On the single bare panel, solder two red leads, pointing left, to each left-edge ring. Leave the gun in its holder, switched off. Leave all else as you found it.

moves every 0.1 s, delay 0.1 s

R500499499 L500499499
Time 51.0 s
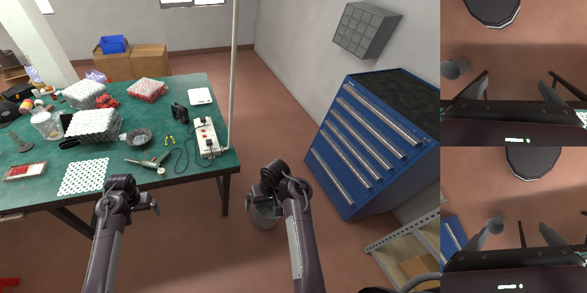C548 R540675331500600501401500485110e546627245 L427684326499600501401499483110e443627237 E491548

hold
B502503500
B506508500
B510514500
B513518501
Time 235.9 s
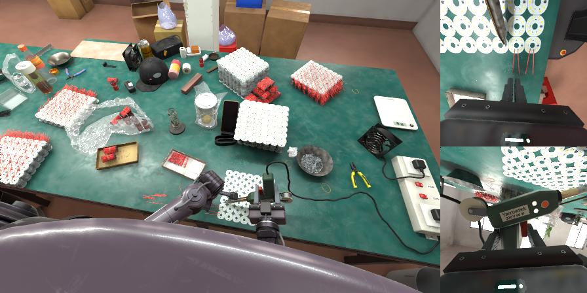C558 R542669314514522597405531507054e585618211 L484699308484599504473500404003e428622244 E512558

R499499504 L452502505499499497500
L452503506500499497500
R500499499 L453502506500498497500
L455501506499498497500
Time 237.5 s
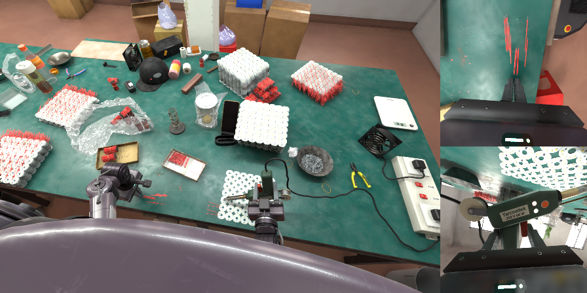C558 R542669316514522597405531507054e585618213 L417703316499600500479500402003e443623235 E512558

L500500500
hold
hold
hold
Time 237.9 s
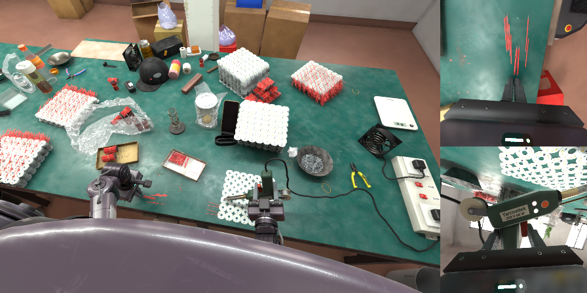C558 R542669316514522597405531507054e585618213 L416704316499600500479500402003e442623235 E512558

L500500498
L500501498500499500500
L501501498
L503501498
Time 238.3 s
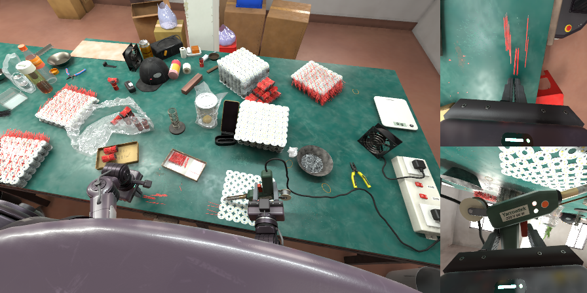C558 R542669316514522597405531507054e585618213 L416704316499600500479500402003e442623235 E512558

L505501497
L506500497
L508500497
L509500497
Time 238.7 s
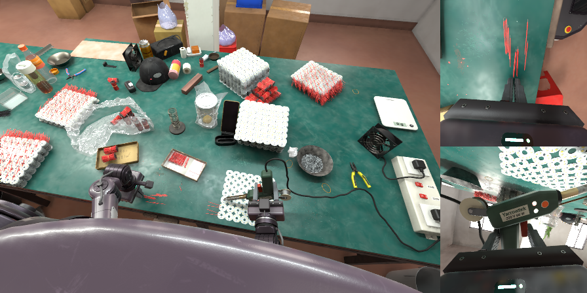C558 R542669316514522597405531507054e585618213 L418705315499600500480500402003e442623234 E512558

L510500497
L510500498
L506500498
L502501499
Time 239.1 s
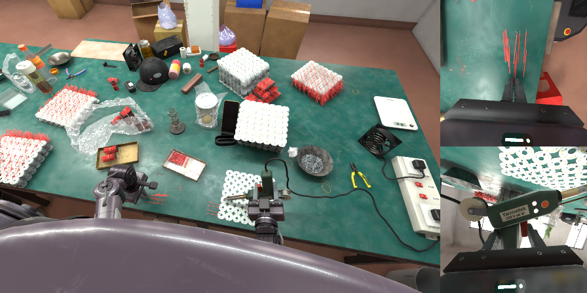C558 R542669316514522597405531507054e585618213 L422705314499600500480500402003e443623232 E512558

hold
hold
hold
L499501499
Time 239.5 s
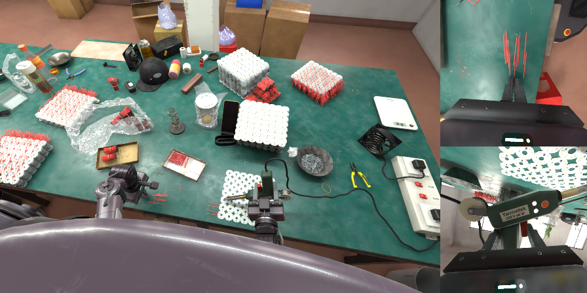C558 R542669316514522597405531507054e585618213 L422705315499600500480500402004e443623232 E512558

L498501499500500500495
hold
L498500499
L498496500
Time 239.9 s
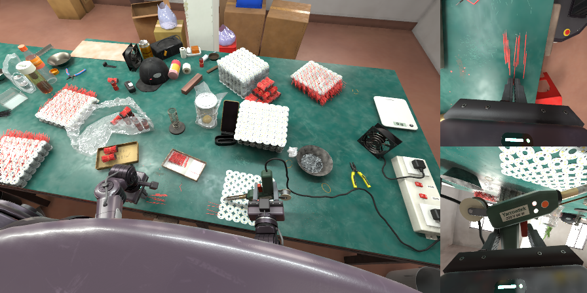C558 R542669316514522597405531507054e585618213 L422705314499600500480499402002e443623232 E512558

L501491500
L516488499
L533489498
L543492497500499502500
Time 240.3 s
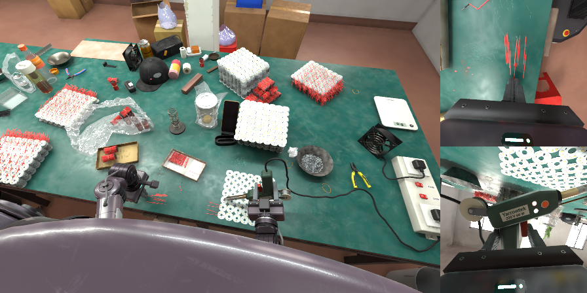C558 R542669316514522597405531507054e585618213 L425702314499600500480500402000e445623231 E512558

L547496497501498503500
L548498497501498504500
L549498498501497504500
L550498497501497503500
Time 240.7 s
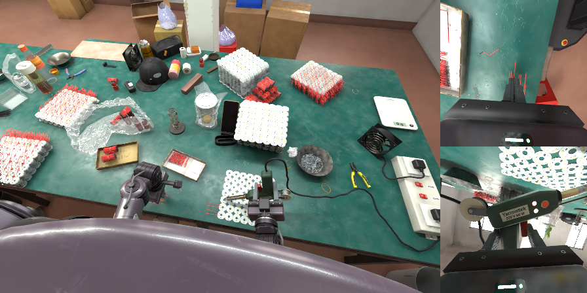C558 R542669316514522597405531507054e585618213 L445699314494600501482500402000e438621227 E512558

L552497496501498503500
L553497496501498504500
L553499496500497504500
L553499495500497503500
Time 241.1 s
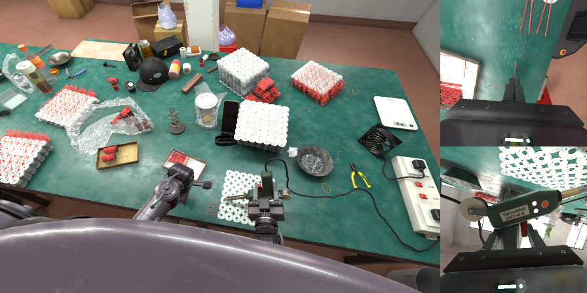C558 R542669316514522597405531507054e585618213 L471699312487599502487500401000e431622238 E512558

L550498494501498503500
L536501496501499502500
L521505499
L510506500
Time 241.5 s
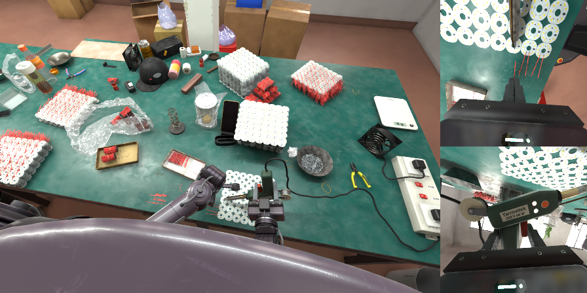C558 R541669316514522597405531507054e584618212 L489699311483598502490500400000e436624248 E512558

L504505501
L501504500
hold
L499500499
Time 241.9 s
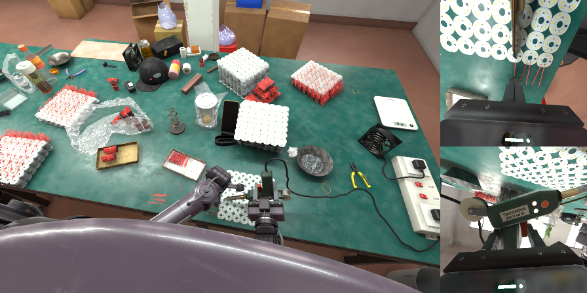C558 R542669316514522597405531507054e585618213 L491701311483599502490500400000e437624249 E512558

hold
hold
L500500500
R498499499 L500502500
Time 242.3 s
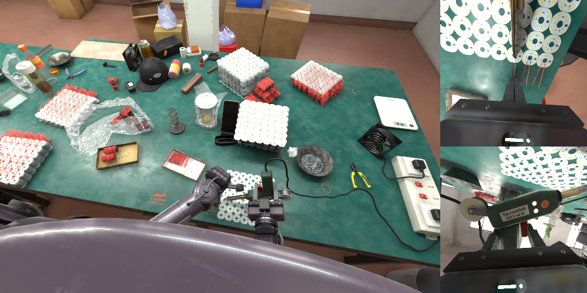C558 R542669316514522597405531507054e585618213 L491702311483599502490500401000e437624249 E512558

R498500499 L500504500e499500503
R498501498 L499503500
R498501498 L499502500
R498502499 L499502499
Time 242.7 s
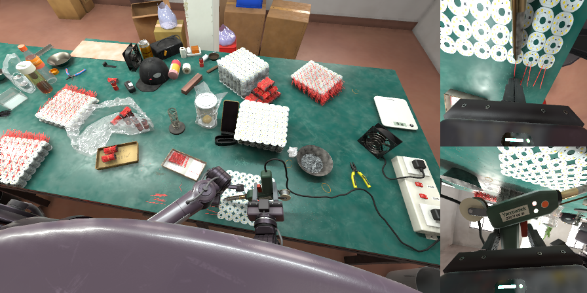C558 R541670316514522597405531507054e584618213 L492703312483599502490500401000e437624250 E512558

R499503499
R500502499
hold
hold
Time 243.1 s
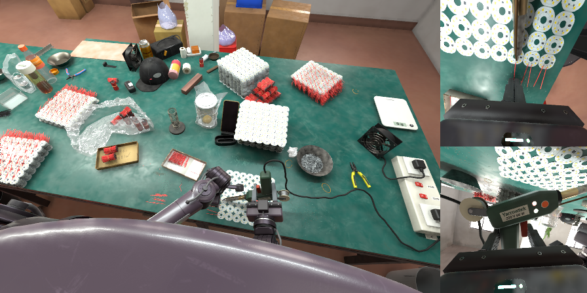C558 R541671316514522597405530507054e583619213 L491703312484599502490500401000e437624249 E512558

hold
hold
hold
hold
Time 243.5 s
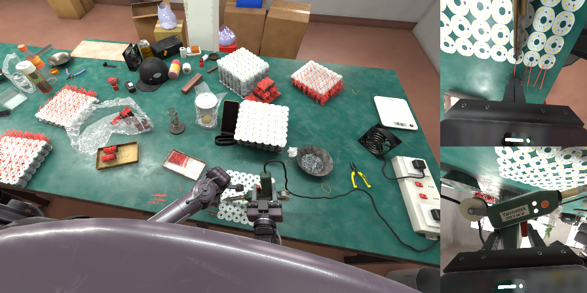C558 R541671316514522597405530507054e583619213 L491703312484599502490500401000e437624249 E512558

hold
hold
R500496500
R501494500
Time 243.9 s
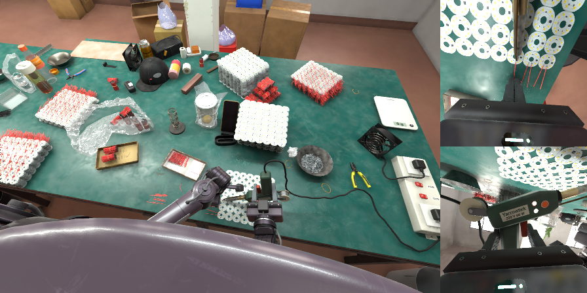C558 R541671316514522597405530507054e583619213 L491703312484599502490500400000e437624249 E512558

R501495500
R499497500
R498499501
R498500500
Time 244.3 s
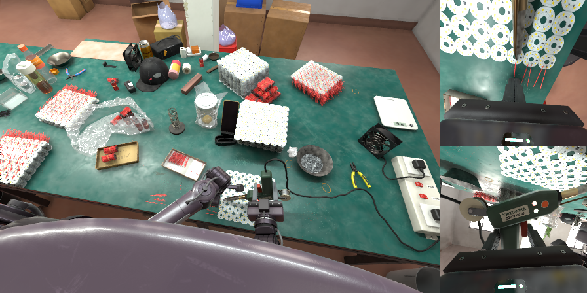C558 R541670316514522597405531507054e584618213 L491703312484599502490500401000e437624249 E512558

R499502499
R499503499
hold
hold
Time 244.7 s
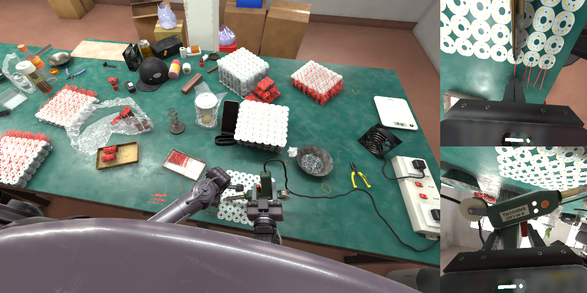C558 R541671316514522597405530507054e583619213 L491703312484599502490500400000e437624249 E512558

hold
hold
hold
hold
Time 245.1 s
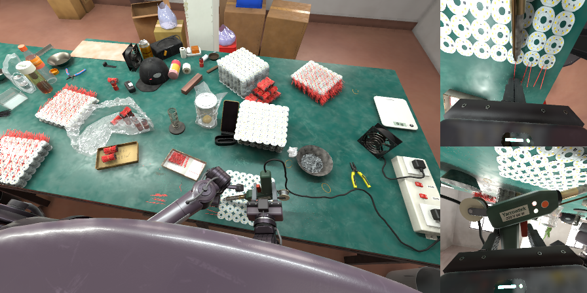C558 R541671317514522597405530507054e583619213 L491703312484599502490500400000e437624250 E512558

hold
hold
hold
hold
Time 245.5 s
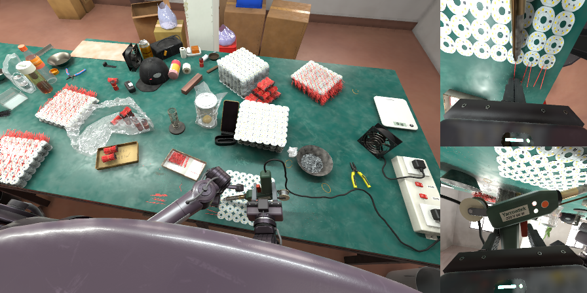C558 R541671317514522597405530507054e583619213 L491703312484599502490500401000e437624250 E512558

hold
hold
R500497500
R503493500 L499500499
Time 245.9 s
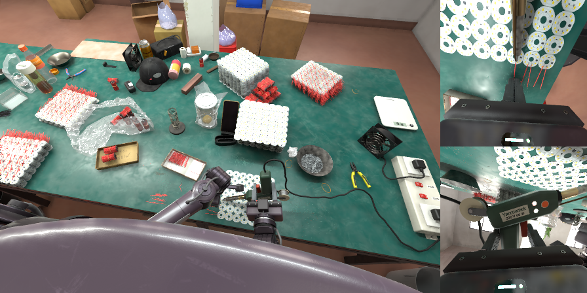C558 R541671316514522597405530507054e583619213 L491703312484599502490500401000e437624250 E512558

R506491500
R507492499
hold
hold
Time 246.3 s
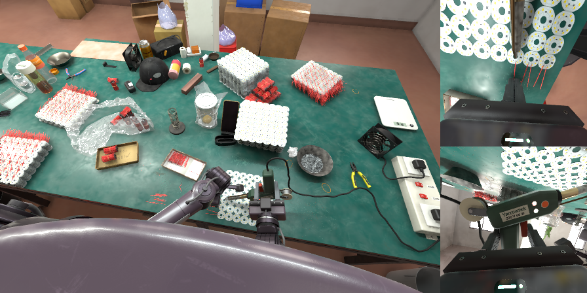C558 R543669316514522597405531507054e586618212 L491703312484599502490500401000e437624249 E512558

R499498499
hold
hold
hold
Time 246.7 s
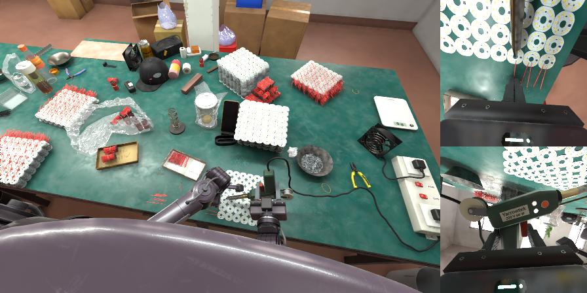C558 R543668316514522597405531507054e586618212 L491703312484599502490500401000e437624249 E512558

L499497499
L499495499
L498496499
L496498499
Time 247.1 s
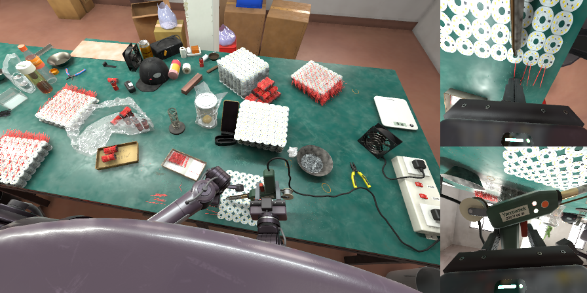C558 R543668316514522597405531507054e586618212 L491702311484599502490500401000e437624249 E512558

hold
hold
hold
R499500499 L501499499
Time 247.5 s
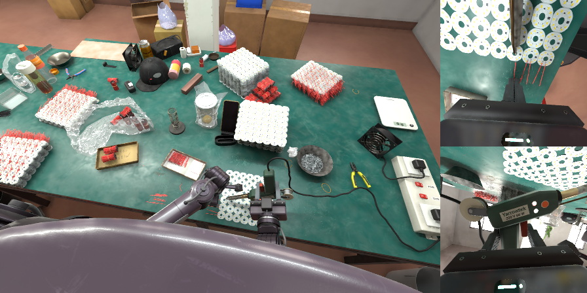C558 R543668316514522597405531507054e586618212 L490702311483599502490500401000e436624249 E512558

R497501499 L502499499
R497502498 L502499498
R497501497 L501499498
R498500498
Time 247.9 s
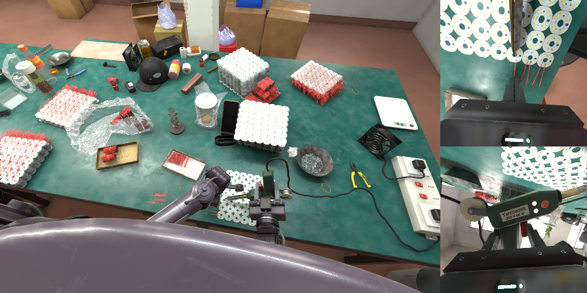C558 R542669316514522597405531507054e585618212 L491702311483599502490500401000e436624249 E512558

L500499499
hold
hold
R499499499
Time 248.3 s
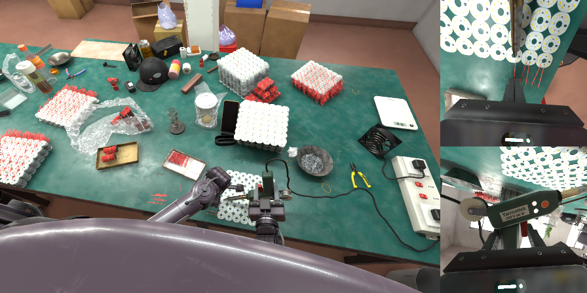C558 R542669316514522597405531507054e585618212 L491702311483599502490500401000e436624249 E512558

R497500500 L500502500
R495500500 L501505501
R495500500 L501504501
R496501500 L500503500
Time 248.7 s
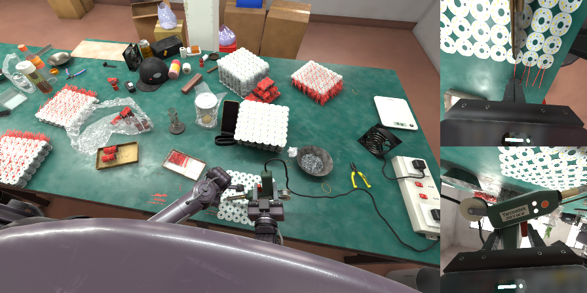C558 R541670316514522597405531507054e584618212 L492703311483599502490500401000e437624250 E512558

R498502499
R499503499
hold
R499501499
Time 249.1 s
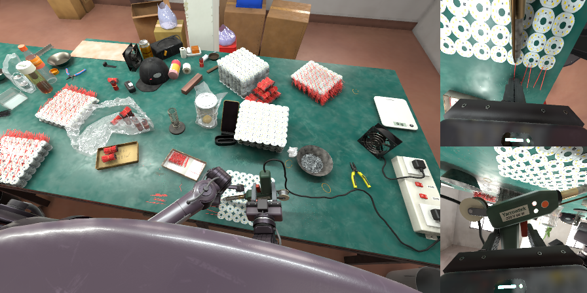C558 R540671317514522597405530507054e583619213 L492704312484599502490500401000e438624250 E512558

hold
hold
hold
hold
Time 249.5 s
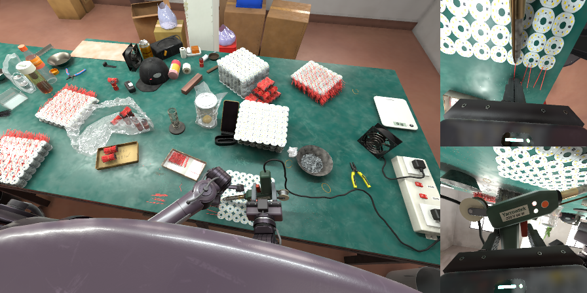C558 R540671317514522597405530507054e583619213 L492704312484599502490500401000e438624250 E512558

hold
hold
hold
R500498499
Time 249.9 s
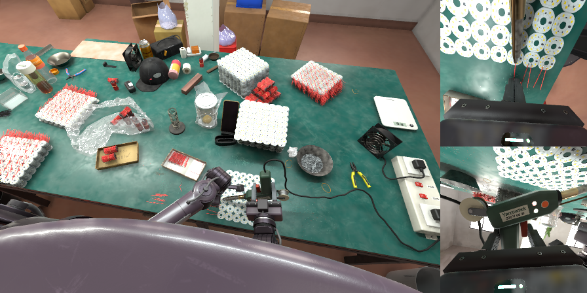C558 R540671317514522597405530507054e583619213 L492704312484599502490500401000e438624250 E512558

R501495499
R502495499
R502497499
R501499499
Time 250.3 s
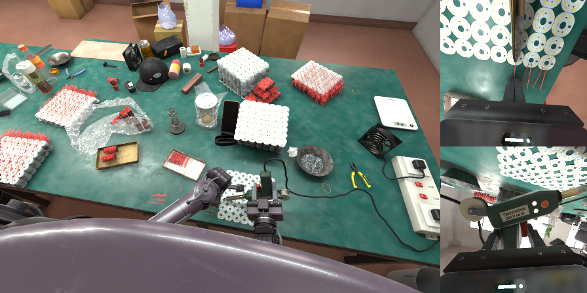C558 R541670316514522597405531507054e584618212 L492703312484599502490500401000e438624250 E512558

R500500499
R499502499e500501504
R499503499
R500502499
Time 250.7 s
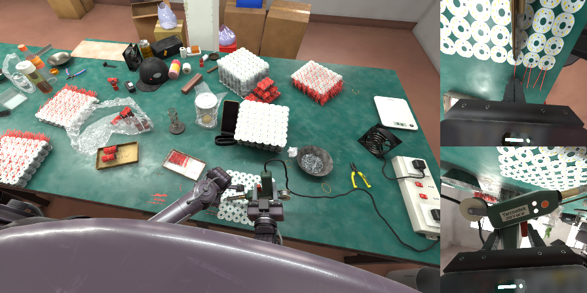C558 R541671316514522597405531507054e584619213 L492703312484599502490500401000e438624250 E512558

hold
hold
hold
hold
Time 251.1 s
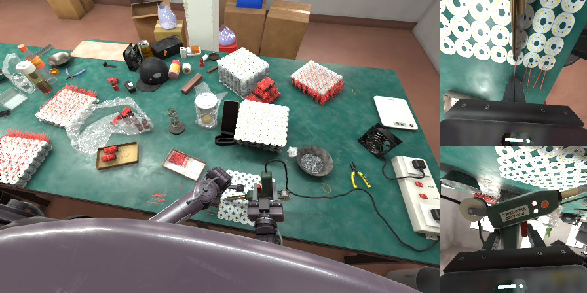C558 R541671316514522597405529507054e584619213 L492703312483599502490500401000e437624250 E512558

hold
hold
hold
hold
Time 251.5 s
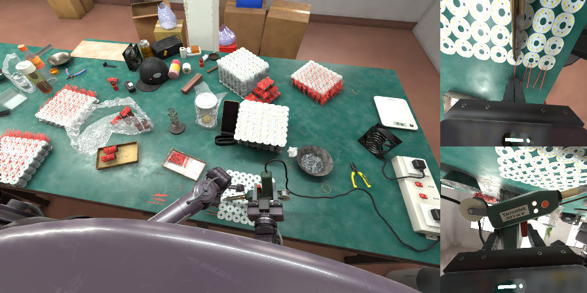C558 R541671316514522597405530507054e584619213 L492703312483599502490500401000e437624250 E512558

hold
R500496499
R500494499
R498495499
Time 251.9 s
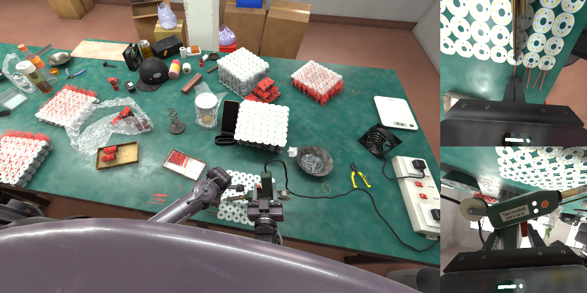C558 R541671316514522597405530507054e584618213 L492703312484599502490500401000e438624250 E512558

R497497500
R497499500
R499500501
R499502500
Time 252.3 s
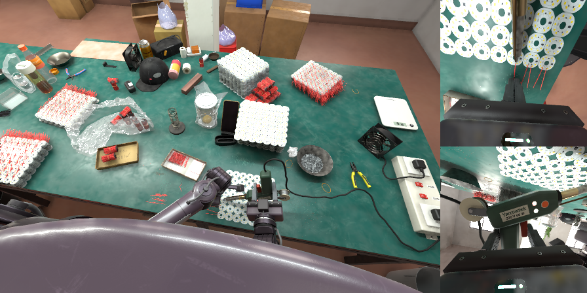C558 R541670316514522597405531507054e584619213 L492703312484599502490500401000e438624250 E512558

R499503499
hold
hold
R498501499
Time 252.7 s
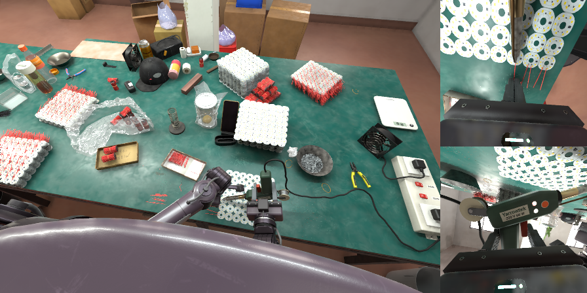C558 R541671317514521597405530507054e583619213 L492703312483599502490500401000e437624250 E512558

hold
hold
hold
hold
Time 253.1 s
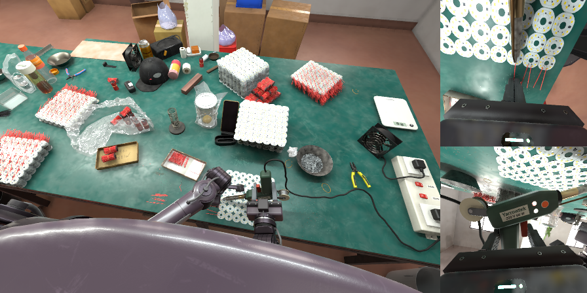C558 R541671317514522597405529507054e583619213 L492703312483599502490500401000e437624250 E512558

hold
hold
hold
hold
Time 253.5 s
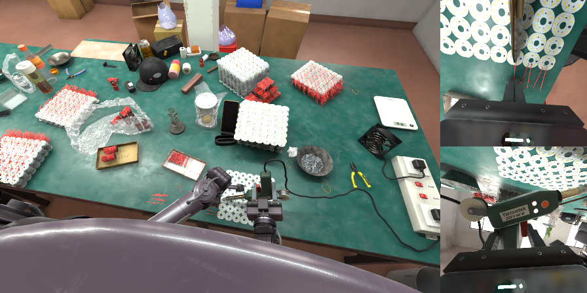C558 R541671317514522597405529507054e583619213 L492703312483599502490500401000e437624250 E512558

hold
R500498498
R502495498
R505492497 L499501500
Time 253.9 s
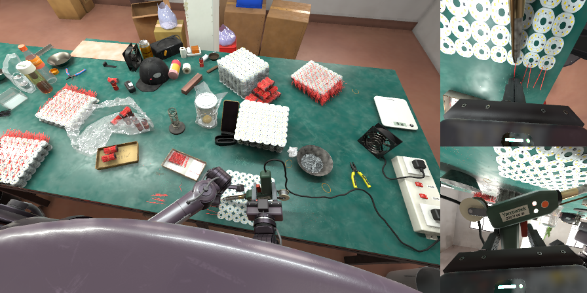C558 R541671316514522597405530507054e583619213 L492703312483599502490500401000e438624250 E512558

R507491497
R504494498
R501497499
hold
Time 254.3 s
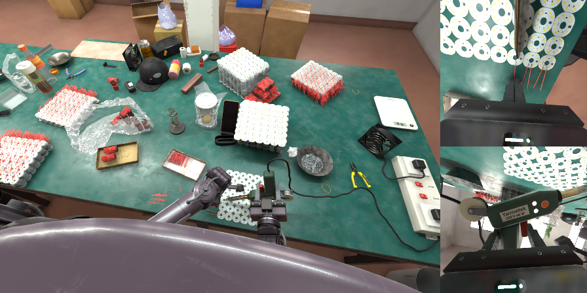C558 R543668316514522597405531507054e586617212 L492704312484599502490500401000e437624250 E512558

hold
hold
L499498499
L499496499
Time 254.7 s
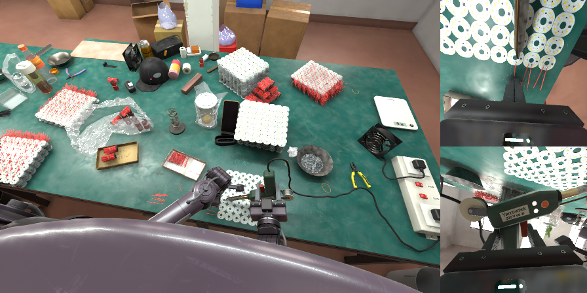C558 R543668316514522597405531507054e587617212 L492704312484599502490500401000e438624250 E512558

L497496500
L496497500
hold
L498499499
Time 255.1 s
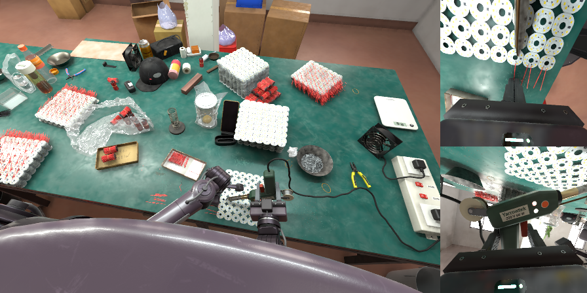C558 R543668316514522597405531507054e586617212 L491702312483599502490500401000e437624249 E512558

hold
hold
hold
L502503500
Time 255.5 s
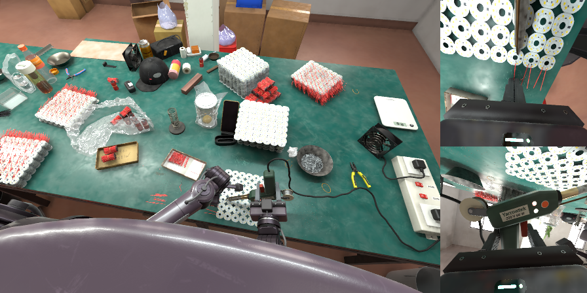C558 R543668316514522597405531507054e586617212 L491702312483599502490500401000e437624249 E512558

L503505499500500500514
L503503499500500500507
hold
hold
